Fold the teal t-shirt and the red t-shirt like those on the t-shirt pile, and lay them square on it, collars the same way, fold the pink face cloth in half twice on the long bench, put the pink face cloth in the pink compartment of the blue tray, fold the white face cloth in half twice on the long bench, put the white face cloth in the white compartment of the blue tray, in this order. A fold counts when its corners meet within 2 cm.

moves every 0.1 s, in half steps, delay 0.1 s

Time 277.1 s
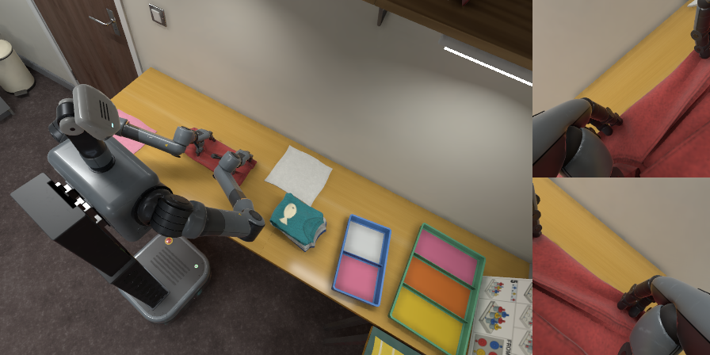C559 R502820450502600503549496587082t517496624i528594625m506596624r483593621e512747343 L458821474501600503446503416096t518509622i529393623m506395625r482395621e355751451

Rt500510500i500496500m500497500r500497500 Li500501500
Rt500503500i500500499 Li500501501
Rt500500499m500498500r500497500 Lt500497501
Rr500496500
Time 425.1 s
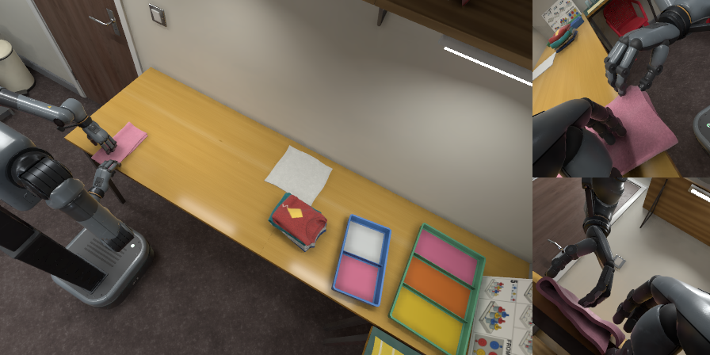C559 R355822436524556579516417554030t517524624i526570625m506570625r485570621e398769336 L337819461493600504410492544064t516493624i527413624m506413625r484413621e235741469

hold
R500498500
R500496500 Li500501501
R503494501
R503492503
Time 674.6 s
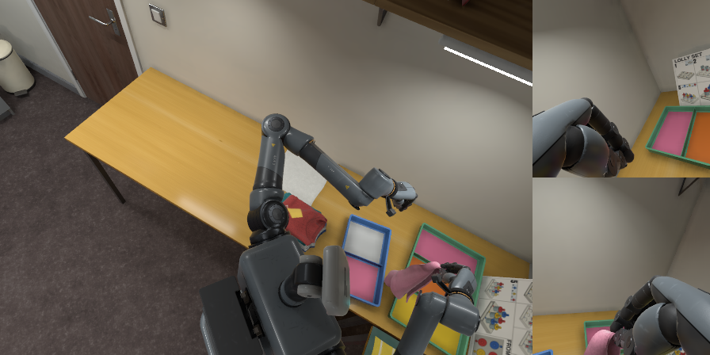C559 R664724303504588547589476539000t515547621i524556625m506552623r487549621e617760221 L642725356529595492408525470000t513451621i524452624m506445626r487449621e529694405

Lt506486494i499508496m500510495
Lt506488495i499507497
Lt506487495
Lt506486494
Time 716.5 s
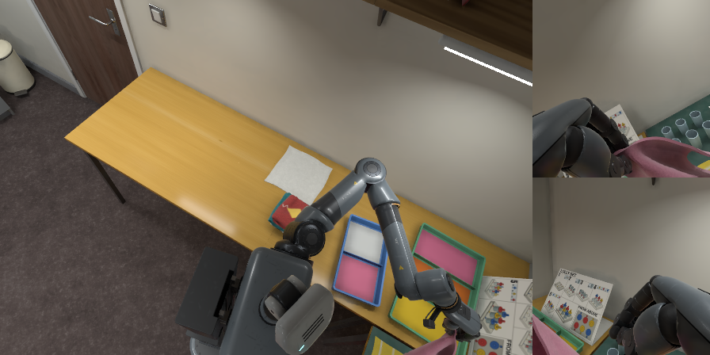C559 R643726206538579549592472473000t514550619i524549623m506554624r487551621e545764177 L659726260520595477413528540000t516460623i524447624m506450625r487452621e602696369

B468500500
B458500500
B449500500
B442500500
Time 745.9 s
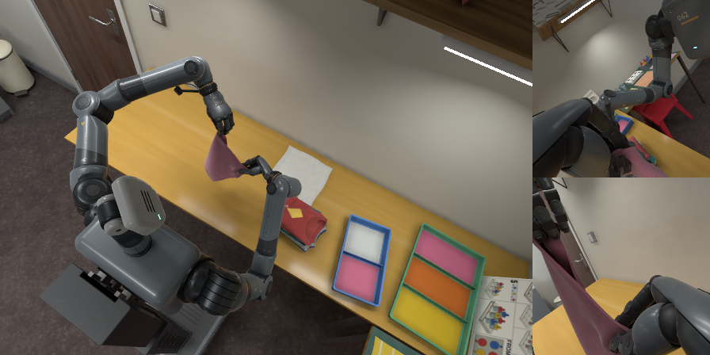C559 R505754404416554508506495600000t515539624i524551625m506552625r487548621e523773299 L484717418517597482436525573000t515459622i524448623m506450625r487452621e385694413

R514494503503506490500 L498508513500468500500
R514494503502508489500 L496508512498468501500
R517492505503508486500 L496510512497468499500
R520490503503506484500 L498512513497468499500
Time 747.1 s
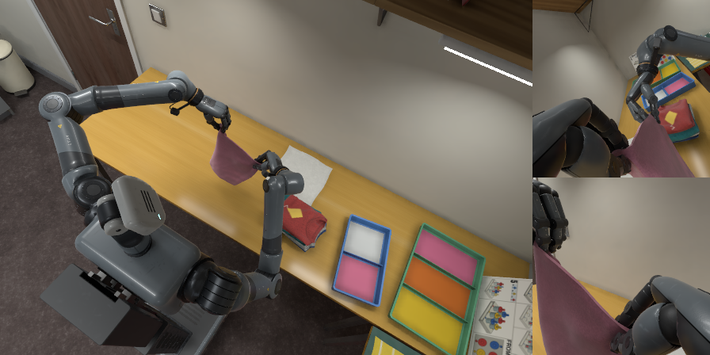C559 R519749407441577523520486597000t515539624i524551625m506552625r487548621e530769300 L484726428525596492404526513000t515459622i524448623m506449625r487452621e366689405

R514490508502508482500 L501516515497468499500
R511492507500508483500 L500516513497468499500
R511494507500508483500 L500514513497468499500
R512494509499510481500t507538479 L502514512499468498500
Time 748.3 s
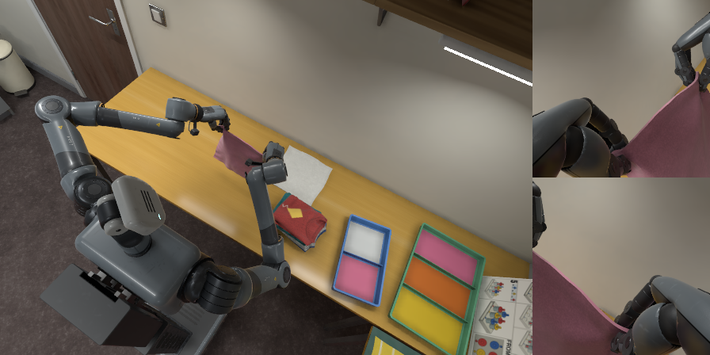C559 R527745414484594530533476591000t515540624i524551625m506552625r487548621e537762306 L485738438528596507422527444000t515459622i524448623m506449625r487452621e362691403

R504494511498510484500 L504520511499470498500
R503496509496510484500 L504516511499474496500
R503498508497508486500 L502514510499478496500
R502496506498506490500 L499512509499482498500
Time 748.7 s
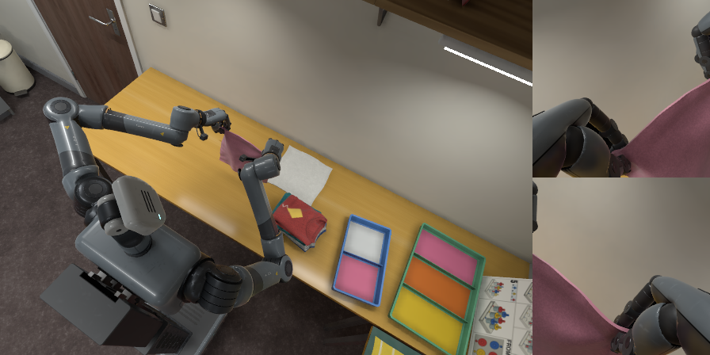C559 R529744416498596529537474589000t515540624i524551625m506552625r487548621e538759310 L486742440528595512436528429000t515459622i524448623m506449625r487452621e365695406

R501498504500506494500 L499510504500488500500
R503498503501504496500 L501506502500492500500
hold
hold
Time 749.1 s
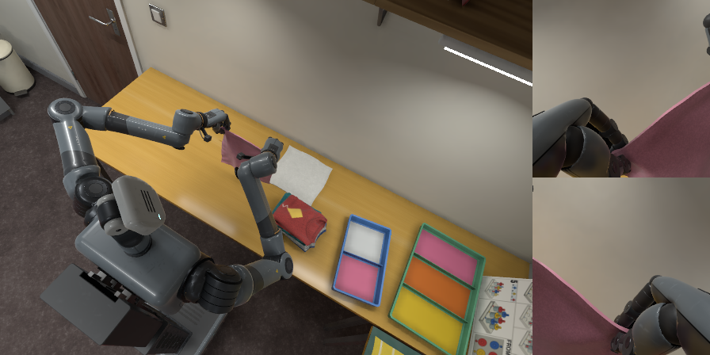C559 R530744417503596529539472588000t515540624i524551625m506552625r487548621e538758311 L486744442528595514442528423000t515459622i524448623m506449625r487452621e366697407

hold
hold
hold
hold
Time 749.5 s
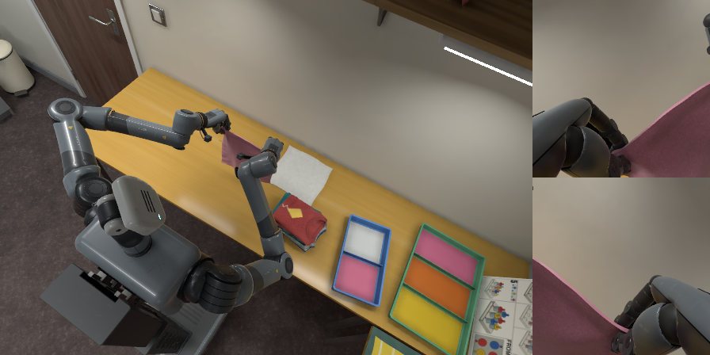C559 R530744417503596529539472588000t515540624i524551625m506552625r487548621e538758311 L486744442527595514442528423000t515459622i524448623m506449625r487452621e367697407

hold
hold
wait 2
R500508500 L498506501500498500500
R499520498 L497516499503496501500
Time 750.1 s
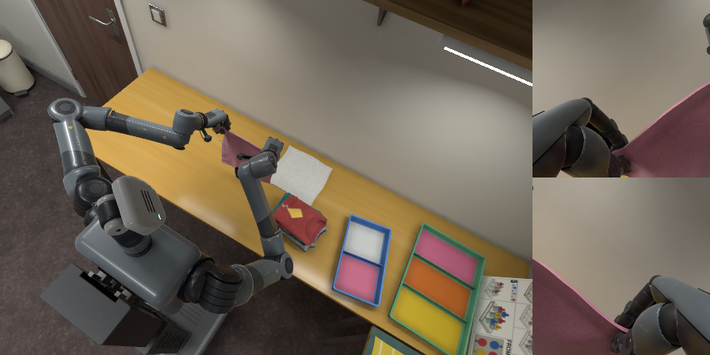C559 R530744417503596529539472588000t515540624i524551625m506552625r487548621e538758311 L486744442527595514442528423000t515459622i524448623m506449625r487452621e367697407

R499532496 L496530495503496501500
R498542494502502499500 L497540492502496499500
R498550494 L496550495502494499500
R498554494503502497500 L494554496504494499500
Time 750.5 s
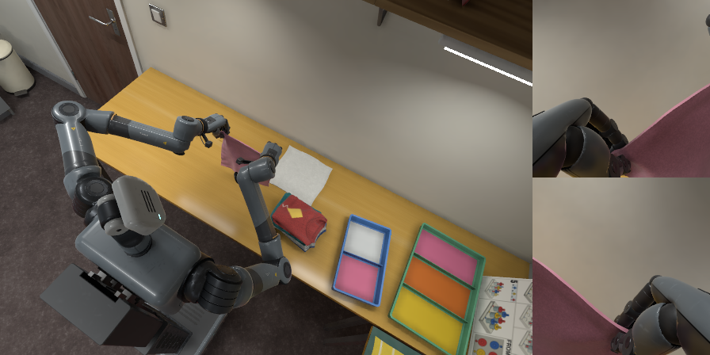C559 R529752416504596529539472587000t515540624i524551625m506552625r487548621e537761308 L485751441527595516444529422000t515459622i524448623m506449625r487452621e367700407

R498552494 L494554496504496499500e501528502
R495548493504502499500 L493552494504498499500e501522502
R495542487504502499500 L493546488504498499500
R492538479506500498500 L491540480505500496500
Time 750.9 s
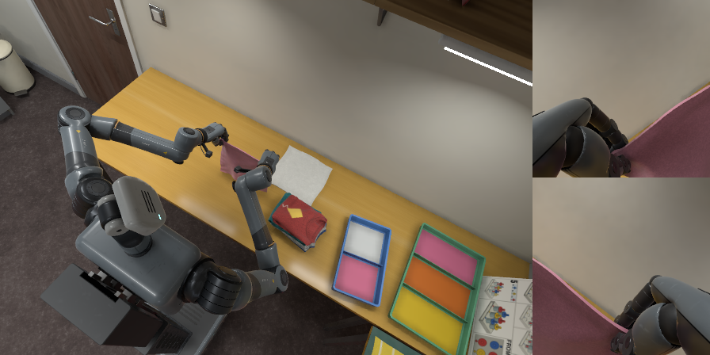C559 R529762415506595531540469586000t515540624i524551625m506552625r487548621e535766302 L484762440527594520447532422000t515459622i524448623m506449625r487452621e367707408

R486538469506500498500 L485540471505500496500
R482534462508500497500 L481538466507500495500
R477536460509500495500 L479536459507500495500
R475536456509500495500 L476536453507500495500
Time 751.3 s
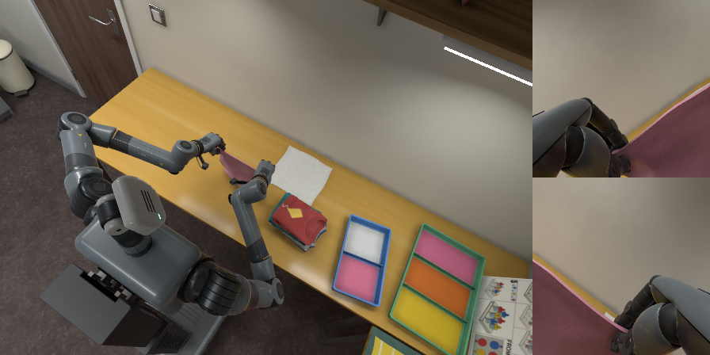C559 R526770408508593536539464585000t515540624i524551625m506552625r487548621e532770291 L481771434530592524448537423000t515459622i524448623m506449625r487452621e365712407

R475536456508500497500 L476536453509500495500
R478536457508500497500 L477536455509500495500e485524488
R480538458508500497500 L476536458507500495500
R480536458508500497500 L476534458507500495500
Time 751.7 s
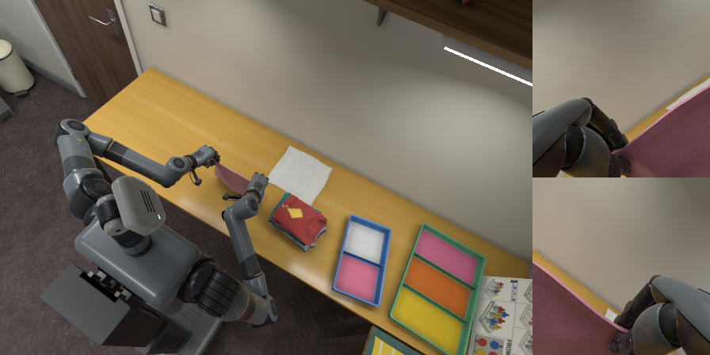C559 R520778399510590542538458582000t515540624i524551625m506552625r487548621e527773278 L476778424533590530449543425000t515459622i524448623m506449625r487452621e361718404

R479534459508500497500 L475534456505500496500
R474534458507500495500 L475534456505500496500
R474534458507500495500 L476532458507500495500
R476532458508500497500e468494441 L476532458507500495500e491524486
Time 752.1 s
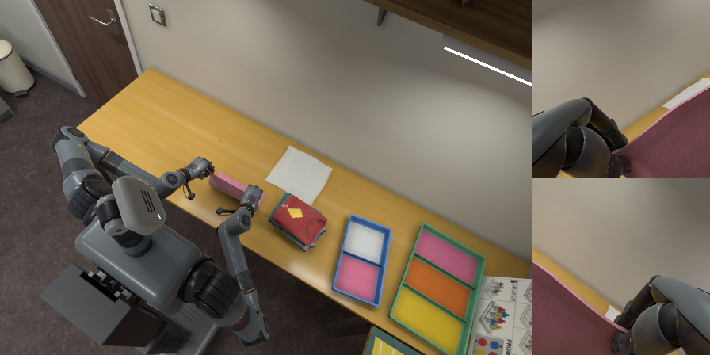C559 R516785390513588546537452580000t515540624i524551625m506552625r487547621e520774265 L471785415536587533451548427000t515459622i524448623m506449625r487452621e358724401

R476532458508500497500e468490441 L476534458507500495500e493522488
R476530458508500497500 L478532457507500495500e495526487
R479530459508500497500 L478530457507500495500e494528485
R479530461509500497500 L477528460507500495500e492526484
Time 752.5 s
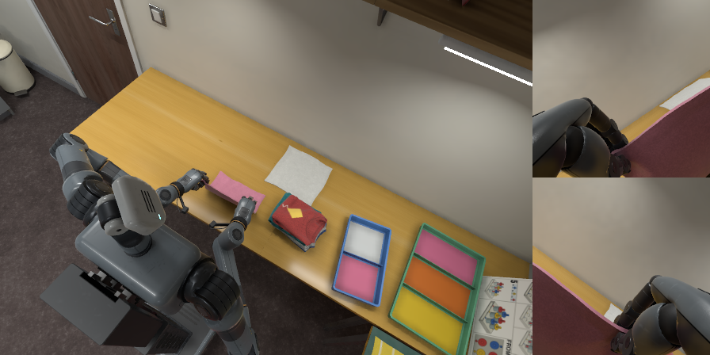C559 R511791381515585551536447577000t515540623i524551625m506552625r487547621e512773252 L466792406539584538453554430000t515459622i524448623m506449625r487452621e357729398

R478530463509500497500 L478528463508500493500e495524487
R476528464509500497500 L479528465508500493500e495524487
R478526463509500495500 L481526466509500495500
R481526460509500495500 L483524466507500495500
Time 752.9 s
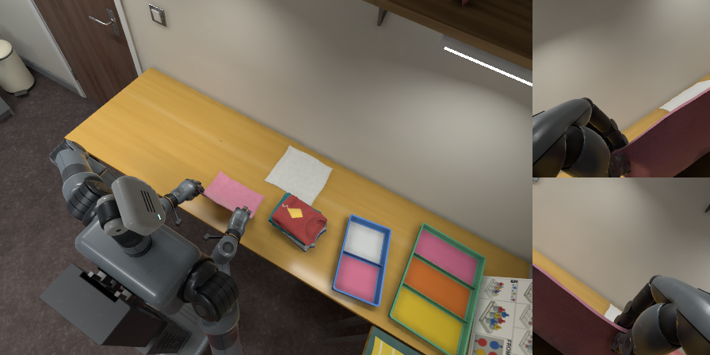C559 R506797374518580557534441573000t515540623i524551625m506552625r487547621e502770242 L461798398543580543455560434000t515459622i524448623m506449626r487452621e356735394

R482526462508498497500 L484524468507500495500
R482524464508498497500 L484522468507500495500
R482522468508500497500 L483520470507500495500
R482520468508500497500 L482520468507500495500
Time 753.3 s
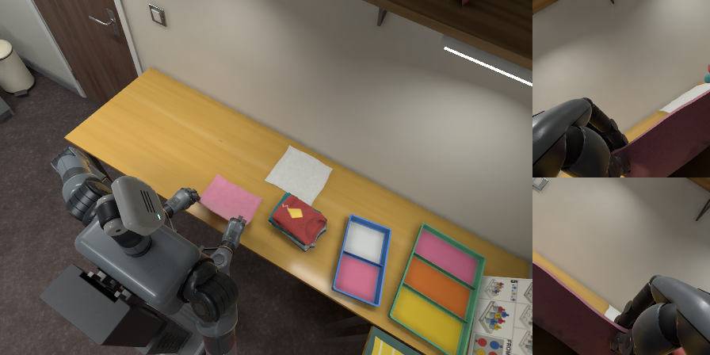C559 R502803366520577561532436570000t515540623i524551625m506552625r487547621e499765234 L458802391546575547458565437000t515459622i524448623m506449625r487452621e355741391

R484520468508500497500 L481522466505500496500
R486518467508500497500 L483524466505500496500
R485518471508500497500 L485520469508500497500e507520489
R485518476506500498500 L484516474506500498500
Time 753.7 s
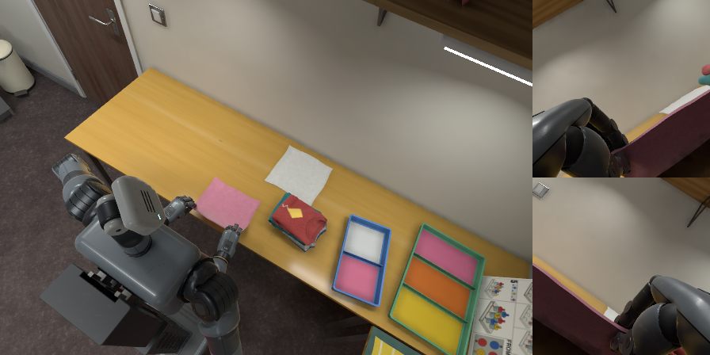C559 R498807359522573565531431566000t515540623i524551625m506552625r487547621e505761231 L454807384548572551460569440000t515459622i524448623m506449625r487452621e355746387

R487512483 L489512483503500497500
R494508489502500499500 L492508490
R496504495 L496502495
hold
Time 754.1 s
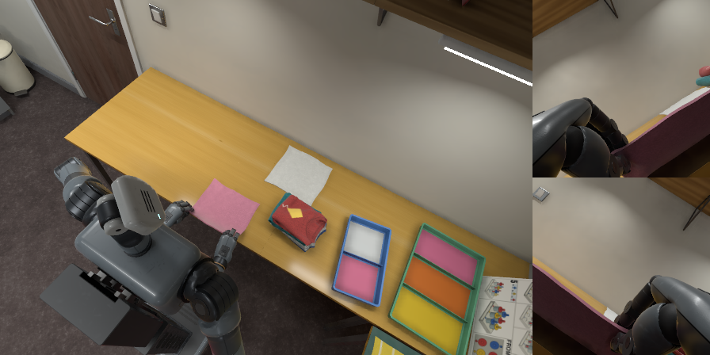C559 R496809356522571567530429564000t515540623i524551625m506552625r487547621e508760231 L452809381549570552461571442000t515459622i524448623m506449625r487452621e356748386

R500500500
hold
hold
R503494503496500501500 L502494506499500503500
R508486510492500503500 L504486511496498506500
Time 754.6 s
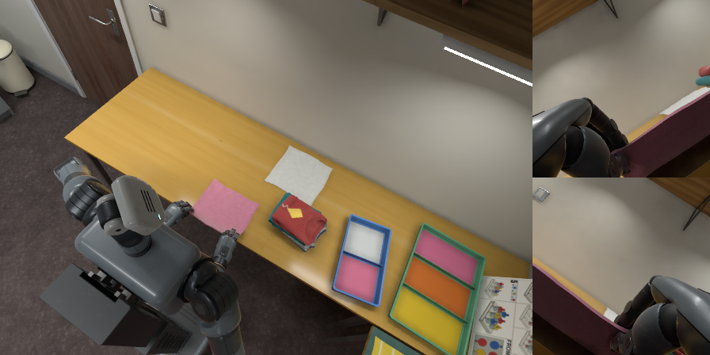C559 R496809356522571567530430565000t515540623i524551625m506552625r487547621e508760231 L452809381549570552461571441000t515459622i524448623m506449625r487452621e355748385

R511476517489500504500 L509476518493496509500
R511470524485502506500 L513470523489494510500
R514470527483502506500 L514468527485496512500
R516472526483502506500 L512472527485498512500
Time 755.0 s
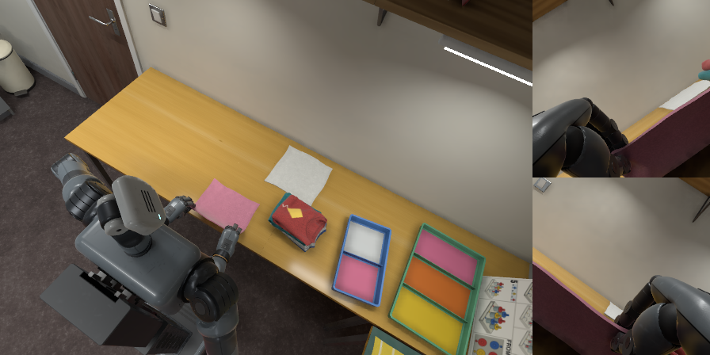C559 R498804359520578560533437571000t515540623i524551625m506552625r487547621e501760229 L454804385542577548458564435000t515459622i524448623m506449626r487452621e354745387

R515476524483500506500 L513476525485498512500
R513480525483500506500 L513480525485498512500
R515484524481500507500 L516482526484500510500m500514492
R515486524481500507500 L517484528483500511500e504470522
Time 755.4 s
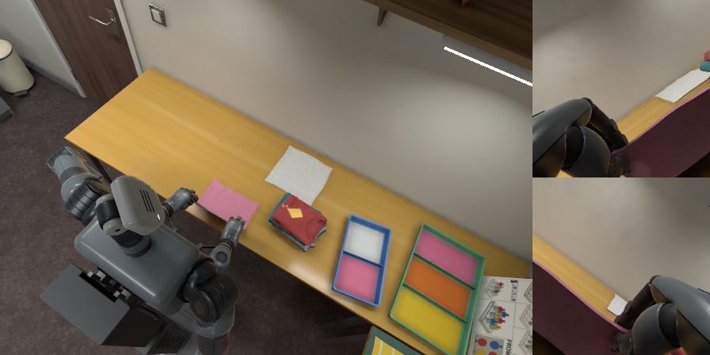C559 R501800365516586549536449578000t515540623i524551625m506552625r487547621e491765233 L456800390534585539453552428000t514459622i524448623m506449626r487452621e353739390

R515488524480500509500 L517486528483500511500e508472521
R513490525480500509500 L516490526483500513500e508474521
R513494525479500508500 L514492527481500513500
R512496526477500508500 L513494525481500511500
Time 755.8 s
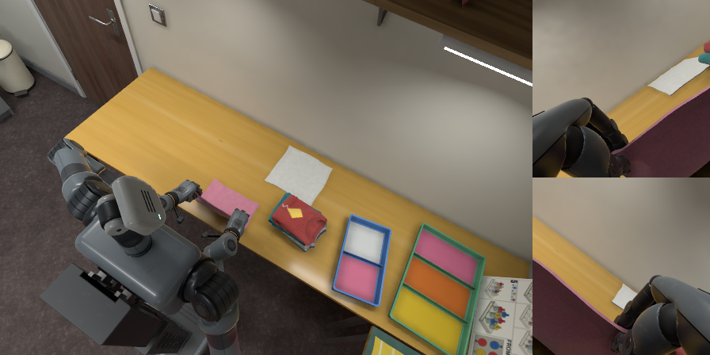C559 R504798370510593537539463584000t515540623i524551625m506552625r487547621e500770242 L460798395527592527449537422000t514459622i524448623m506449626r487452621e355733395

R512494527478500510500 L515494524481500511500
R515494529478500510500 L516494526481500513500
R517494528478502510500 L516496526481500513500
R519496527478502510500 L516500526480500514500
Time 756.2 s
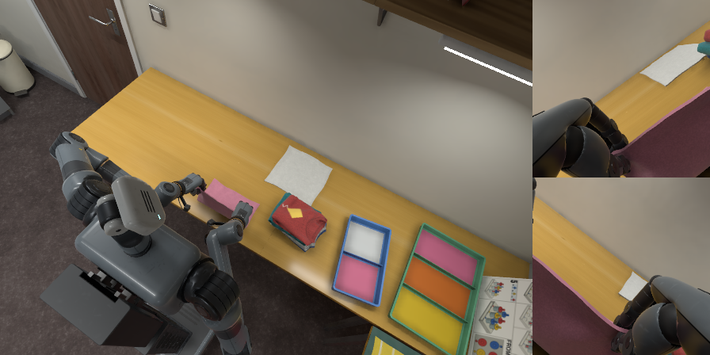C559 R507797375503598521541480589000t515540623i524551625m506552626r487547621e507776255 L463797400518597513447521418000t514459622i524448623m506449626r487452621e357728398

R517498528478500510500 L514502527480500514500
R517502528476500511500 L514502527480500514500
R516506526476500511500 L514504527480500514500
R516510526476500511500 L514508527478500515500
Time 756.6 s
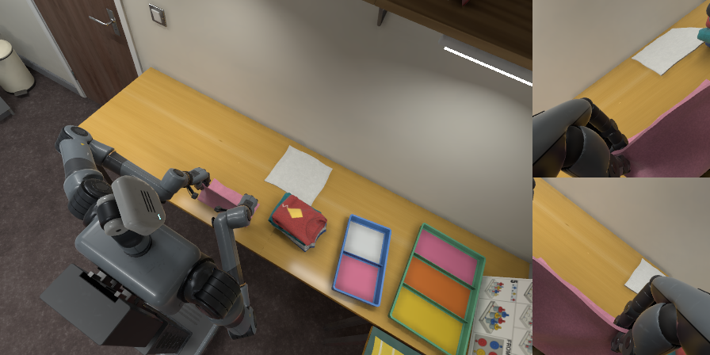C559 R510797380495600504542498591000t515540623i524551625m506552626r487547621e511779270 L465798405508600498445503416000t514459622i524448623m506449626r487452621e361724402

R514510527478500510500 L514510527479500512500
R512510527480500509500 L513512525481500511500e530484519
R513512523479500508500 L513514523481500513500
R510514522482500509500 L512514521483500513500
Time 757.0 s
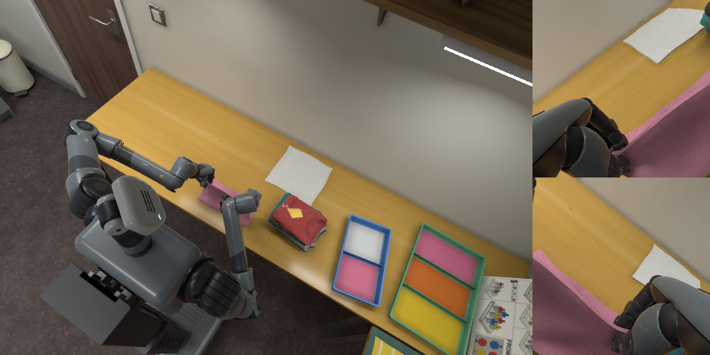C559 R512800385487598488541516590000t515540623i524551625m506552626r487547621e513779283 L468800410499599483446485417000t514459622i524448623m506449626r487452621e367721406

R512516521484500508500 L511514519484500510500
R511516519486500507500 L509516520486498509500
R511516517485500506500 L509516520486500509500
R508516516487500505500 L509516518488500509500
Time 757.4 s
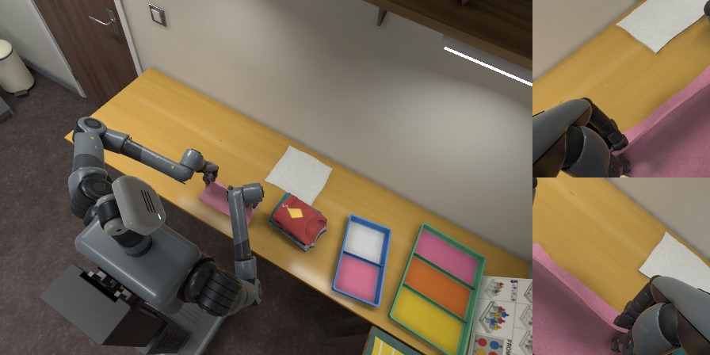C559 R515803389482595476540530587000t515541623i524551625m506552626r487547621e515778293 L470804414491595472448471420000t514459622i524448623m506449626r487452621e373721409

R507516514487500505500 L508516516488500509500
R509516512488500507500 L507516512488500509500
R509518512488500507500 L507516512489500506500
R506520511489500504500 L509518512489500506500
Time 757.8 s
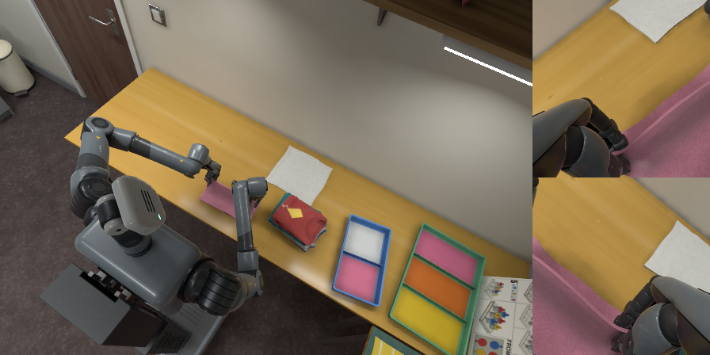C559 R516807392477592467538540583000t515541623i524551625m506552626r487547621e516776300 L472807417485592463450461423000t514459622i524448623m506449626r487452621e379721411

R503516509492500503500 L506514511491500505500
R502510506494500502500e514492510 L503510508495500504500
hold
R502500499
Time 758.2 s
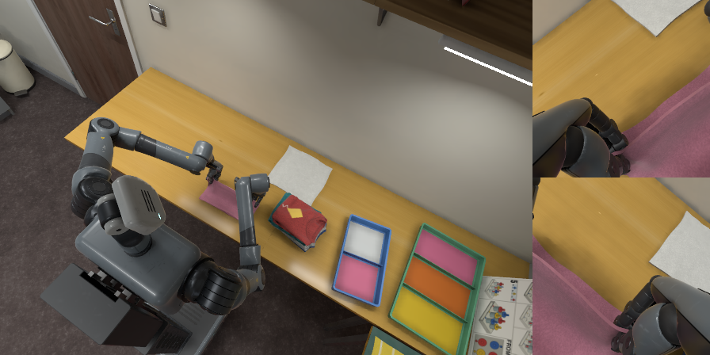C559 R517810393476589461537546581000t515541623i524551625m506552626r487547621e517774304 L472810419482589458451455425000t514459622i524448623m506448626r487452621e383723412

hold
hold
L500500500
hold
R501502502498500501500 L503504501499500503500
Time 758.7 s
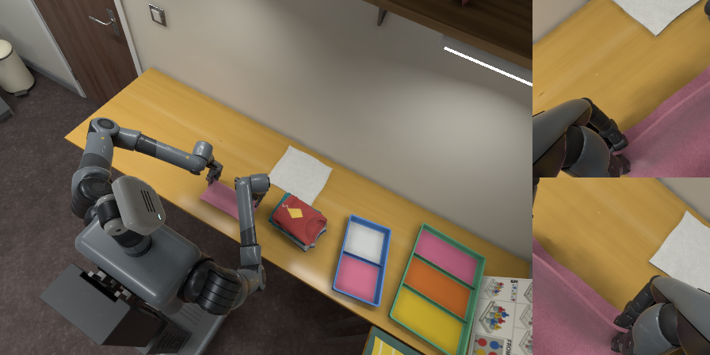C559 R517810393476589461537545581000t515541623i524551625m506552626r487547621e518774304 L472810418482589458451455425000t514459622i524448623m506448626r487452621e383723412

R501506504 L503508503
R505512507496500501500 L505512507498502505500
R507516508494500500500 L505516509498502505500
R508516510494498500500 L507516508498502505500
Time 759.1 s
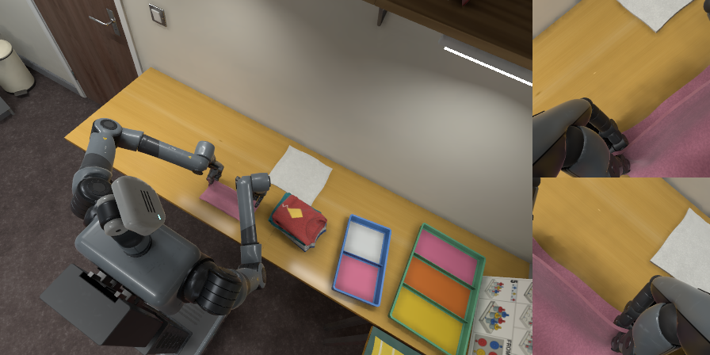C559 R518811394475588459537548580000t515541623i524551625m506552626r487547621e518773306 L473812419480588457452453426000t514459622i524448623m506448626r487452621e385724412

R505516509494498502500 L505516507498502505500
R503514508e509492512 L505514507497500503500
R505512507496500501500e514490510 L503514508497500503500
R505512507496500501500e516490509 L502514506497500503500
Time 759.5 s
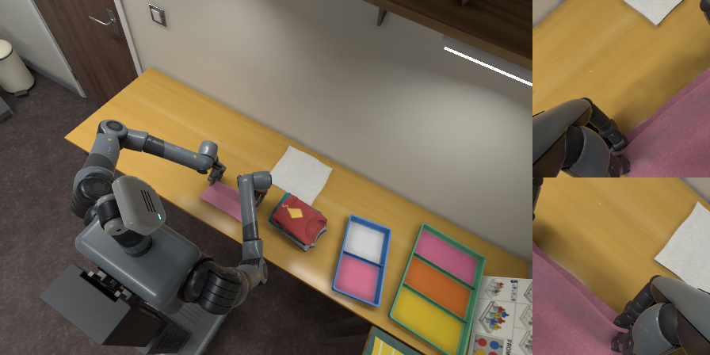C559 R519815396474586456536551578000t515541623i524551625m506552626r487547621e519772309 L474815421477586455453450427000t514459622i524448623m506448626r487452621e389726412

R502514506e514490508 L503514503
R503510503498500501500 L501510502498500501500
R503504503 L500506500498500501500
R501502502 L500502500
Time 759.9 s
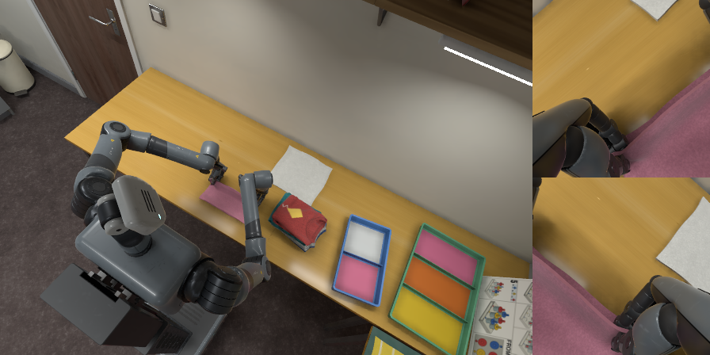C559 R519817397474585454535553577000t515541623i524551625m506552626r487547621e521770311 L475818422476585454453448428000t514458622i524448623m506448626r487452621e391727412

hold
hold
R500500500 L501500502
R501498504t507536480i498476488 L501500504i498518491
R502498506t506528487i499482492m500491495r500502501 L501498504t506475488i499513494m500510494r500498500
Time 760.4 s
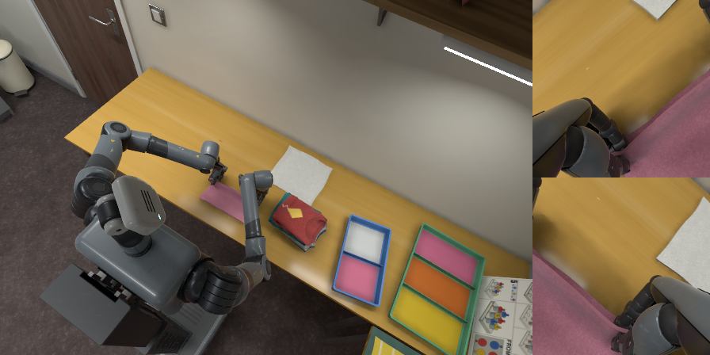C559 R519817398474585454535553577000t515541623i524551625m506552626r487547621e521770311 L475818422475585454453448429000t514458622i524448623m506448626r487452621e391727412

R502498506t503513496i499493497m500497497r500505500 L503498503t504491497i500504499m500502497r499494500
R502496506t502495500i501507500m500506499r499511501 L504496505t503507501i501493501m500492499r499487501
R503494503t502499500i500502499m500501498r500505500 L504494505t503504501i500496501m500496498r499493500
R503494503t502492500i501508499m500505498r499507500 L501494504t503510501i501491500m500492498r499492500
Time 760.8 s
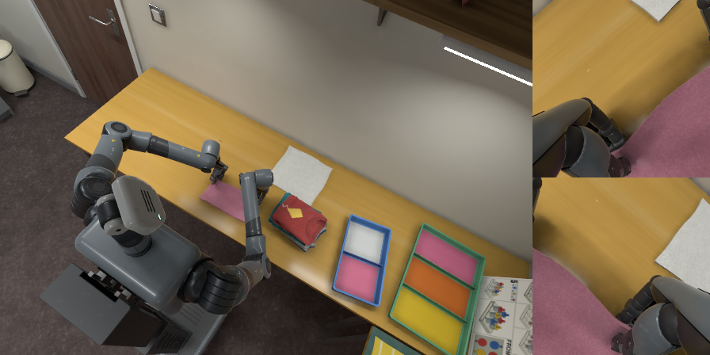C559 R520817399474585454535553577000t515539623i524555625m506556625r487555621e521769312 L475817423475585454453448429001t516461622i524444624m506443625r487443622e392727412

R503494503t502495501i500504499m500502500r500502500 L501494504t501505501i500496500m500496499r500498499
R501494504t501491500i501509499m500507500r499507500 L501494504t500508500i501492500m500493500r499493500
R504494505t500496500i500503500m500503501r500504500 L502494506t499503500i500497500m500497500r500496500
R505494507t499493500i501506500m500508500r499508500 L503494508t500506500i501494500m500494500r499493500
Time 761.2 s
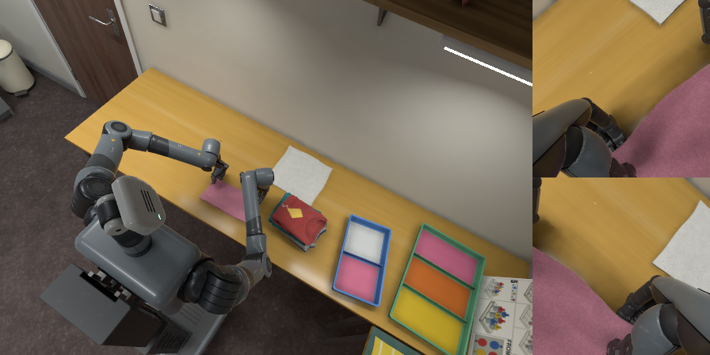C559 R520815400474585454535553577013t518532624i525562624m506561624r486560621e522768313 L476816424475585454453448429016t517469623i525436624m506437624r486437621e392727412

R505492509t499498500i500502501m500504500r500504500 L505494509t500503500i500498500m500497500r500497500
R507492512t500495500i500505500m500506500r499506500 L507496512t500504500i500496500m500496500r500496500
R507494514502500499500t500498500i500502500m500502500r500502500 L507496514502500499500t500503500r500497500
R510496516504500499500t500496500i500504500m500504500r500504500 L508496516503500497500e508492504
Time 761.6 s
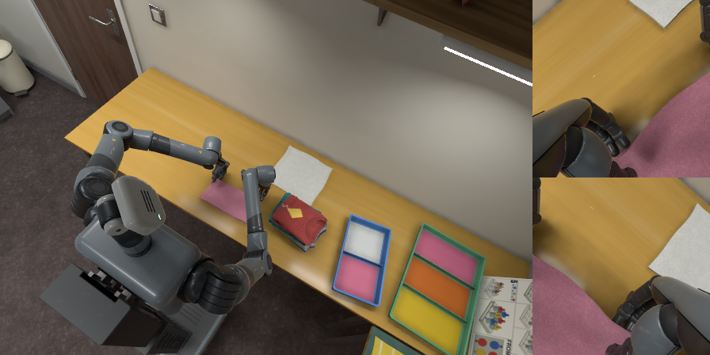C559 R522814402474585454535553577023t517527623i525567624m506567624r486567621e522767315 L477815426475585454454448428025t517474623i525432624m506432624r486432621e393726413

R511494517506500498500m500502500r500502500 L510496516505500496500t500502500i500498500m500498500r500498500
R509492518t500497500m500502500r500502500 L509494518t500502500
R508494516503500497500t500497500i500502500m500502500r500502500 L510492516504500499500t500502500i500498500m500498500r500498500
R507494512505500496500t500498500 L509492514505500496500r500499500
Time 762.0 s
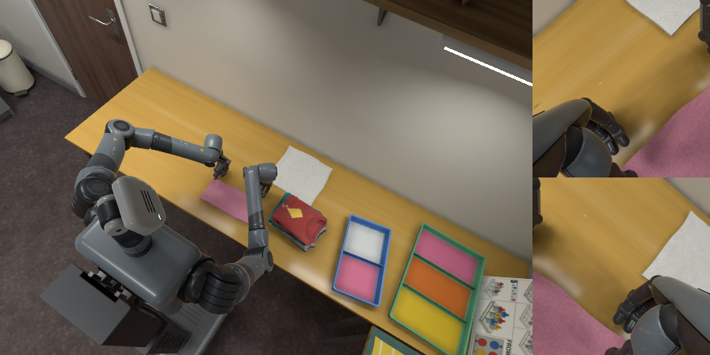C559 R524813406475586456536550579029t517524623i526570625m506570624r485570621e523766317 L479814430477587456453451427030t517476623i526430624m506430624r485430621e395725413

R506492511508500497500t500498500i500502500m500502500r500502500 L506490511505500496500t500502500i500498500m500498500r500498500
R504486505508498497500r500502500 L502486506506504498500
R501482504507494495500t500497500i500503500m500503500r500503500 L501482504508508497500t500503500i500498500m500497500r500497500
R503478501509488495500 L501478502509512497500r500498500
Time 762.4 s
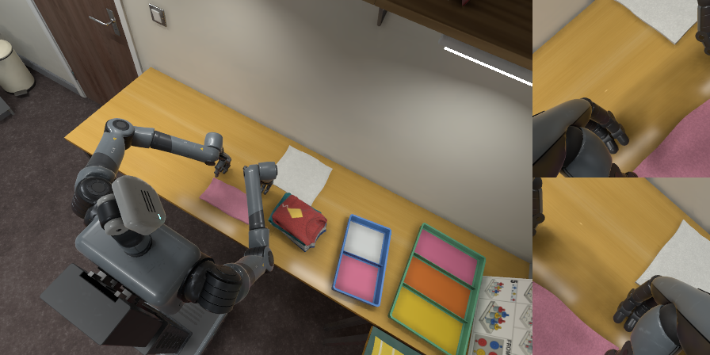C559 R525811408478589460536545582033t517522623i526572625m506572624r485572621e523765318 L480812432478589460450455426034t517478623i526428624m506428624r485428621e395724413

R503472501508484493500t500497500i500502500m500502500r500502500 L499472504511514496500t500503500i500497500m500497500r500497500
R504470499510482492500i500502500m500502500r500502500 L498468505512518493500
R504470499510480492500t500497500i500502500m500502500r500502500 L497470503511520494500t500503500i500497500m500498500r500498500
R503474497509480495500i500502500m500502500r500502500 L499472503511520496500
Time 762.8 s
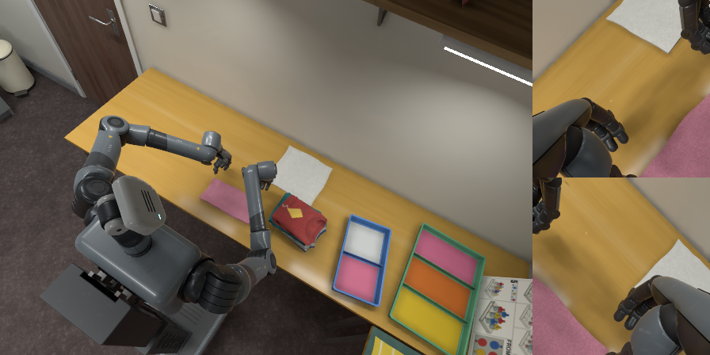C559 R526805408487593465528538588039t517519623i526575625m506575625r485575621e525765316 L480806434478593471440463429040t517481623i526425624m506425624r485424621e391722414

R502476499509482495500i500502500m500502500r500502500 L501474502509518497500r500499500
R504482499507488495500 L501480502505512496500m500499500r500499500
R503488501504492499500 L501486502503508497500
R501494502502496499500
